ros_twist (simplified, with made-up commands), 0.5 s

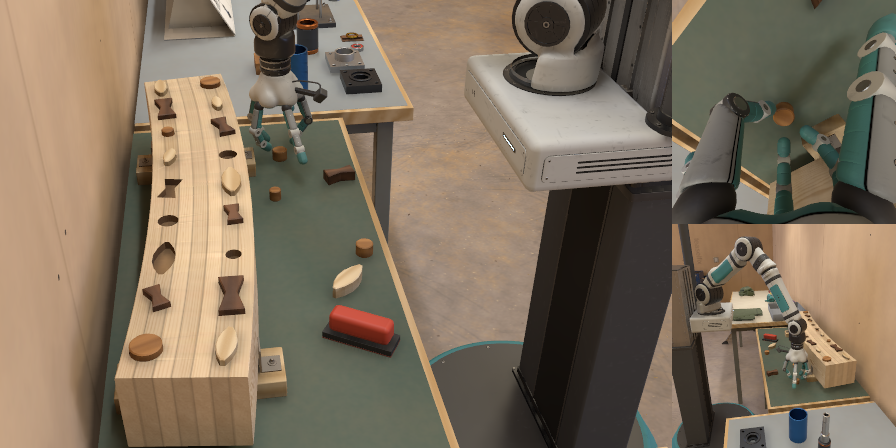R 470 -328 45, 0 0 -100, 100 0 0, 42, tips 0 -29 146, 111 -36 131, 17 24 146, -17 23 147, -112 -36 129. Base. Camera 580 1144 826, -13 -82 -56, -99 15 0

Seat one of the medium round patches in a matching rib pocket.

twist: {linear: {x: -0.003, y: 0.002, z: -0.020}, angular: {x: 0.00, y: 0.00, z: 0.00}}
gripper: {position: 0.036}
thumb: {thumb_x: 0.000, thumb_y: 0.008, thumb_z: 0.002}
index: {index_x: 0.000, index_y: 0.000, index_z: 0.000}
middle: {middle_x: -0.003, middle_y: -0.005, middle_z: 0.002}
ring: {ring_x: 0.005, ring_y: -0.007, ring_z: 0.000}
little: {little_x: 0.000, little_y: 0.000, little_z: 0.000}
cmd_vel: {linear: {x: 0.000, y: 0.000}, angular: {z: 0.000}}
